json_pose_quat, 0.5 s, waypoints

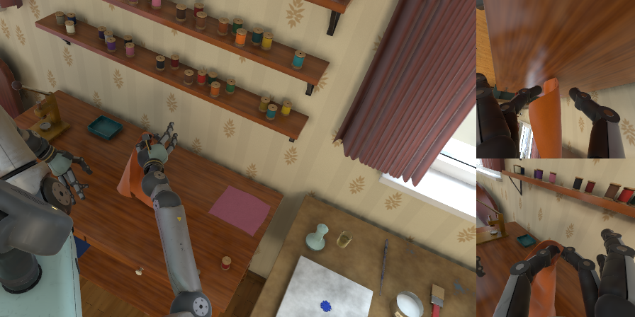R 383 497 1119, 12 98 -17, 95 -7 29, 0, tips 0 -6 145, 23 78 145, 0 6 149, -23 78 145. L 163 552 901, 64 -17 -75, 27 96 2, 44, tips 0 31 145, 23 -103 129, 0 -30 146, -23 -102 130. Camera 225 -409 2016, 33 61 -72, 93 -33 15
{"right": {"position": [0.383, 0.497, 1.119], "rotation": [0.349, -0.491, -0.585, -0.542], "gripper": 0.000, "thumb": [0.000, -0.006, 0.145], "index": [0.023, 0.078, 0.145], "middle": [0.000, 0.006, 0.149], "ring": [-0.023, 0.078, 0.145]}, "left": {"position": [0.163, 0.552, 0.901], "rotation": [0.354, 0.129, 0.925, -0.041], "gripper": 0.044, "thumb": [0.000, 0.031, 0.145], "index": [0.023, -0.103, 0.129], "middle": [0.000, -0.030, 0.146], "ring": [-0.023, -0.102, 0.130]}}

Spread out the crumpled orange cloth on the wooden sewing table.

{"right": {"position": [0.388, 0.505, 1.118], "rotation": [0.370, -0.520, -0.561, -0.527], "thumb": [0.000, 0.006, 0.140], "middle": [0.000, -0.016, 0.138]}, "left": {"thumb": [0.000, 0.032, 0.145], "middle": [0.000, -0.031, 0.147], "ring": [-0.023, -0.103, 0.130]}}
